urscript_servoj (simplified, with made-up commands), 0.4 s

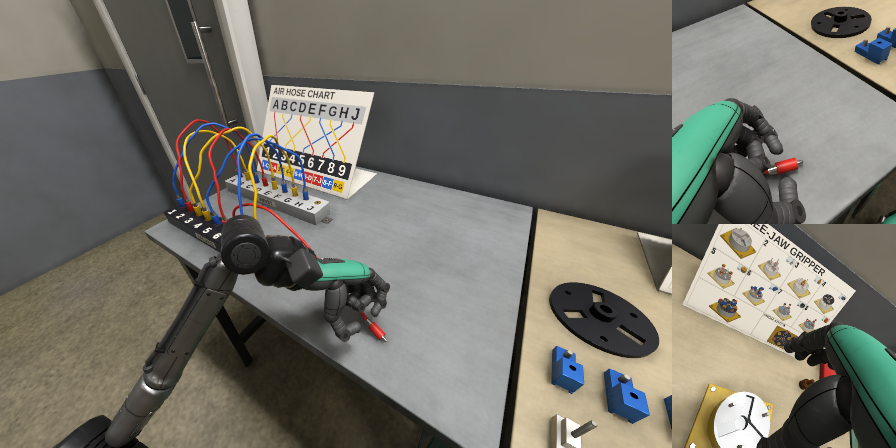R joints 79 128 -27 115 -74 89 -150, 296 -500 347, 1 0 -100, 86 -51 1, 96, tips 15 -12 123, 21 106 124, 4 106 125, -13 107 122, -28 104 102. L joints 25 25 -14 133 58 -92 21, 396 52 53, -26 -38 -89, -82 57 0, 13, tips 17 -27 106, 17 -67 108, 6 -44 74, -10 -41 66, -21 -39 59. Torso joints 176. Base. Head 15 26. Camera 182 24 413, 76 24 -61, 26 -97 -6
right: servoj([1.3817, 2.2420, -0.4772, 2.0038, -1.2971, 1.5483, -2.6221])
right: rq_move(0)
right: set_thumb([0.015, -0.012, 0.123])
right: set_index([0.021, 0.106, 0.124])
right: set_middle([0.004, 0.106, 0.125])
right: set_ring([-0.013, 0.107, 0.122])
right: set_little([-0.028, 0.104, 0.102])
left: servoj([0.4294, 0.4382, -0.2452, 2.3232, 1.0059, -1.6023, 0.3586])
left: rq_move(219)
left: set_thumb([0.017, -0.027, 0.106])
left: set_index([0.017, -0.067, 0.108])
left: set_middle([0.006, -0.044, 0.074])
left: set_ring([-0.010, -0.041, 0.066])
left: set_little([-0.021, -0.039, 0.059])
set_torso([0.176])
set_base([0.000, 0.000, 0.0000])
set_head([0.2645, 0.4513])

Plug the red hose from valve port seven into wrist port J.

left: servoj([0.3846, 0.4223, -0.3139, 2.2134, 0.9262, -1.4762, 0.2743])
left: set_index([0.017, -0.068, 0.107])
set_base([0.000, 0.000, -0.0001])
set_head([0.2639, 0.4529])
